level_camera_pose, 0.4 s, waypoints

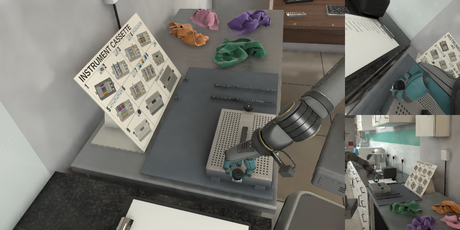R 100 579 406, 0 100 0, -96 0 29, 13, tips 13 21 104, 13 55 106, 5 38 53. Base. Camera 642, -7 67 74, 99 11 0
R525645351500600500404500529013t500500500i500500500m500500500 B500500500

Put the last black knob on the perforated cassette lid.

R525645352500600499405500530020t496495500i504504500m500500503
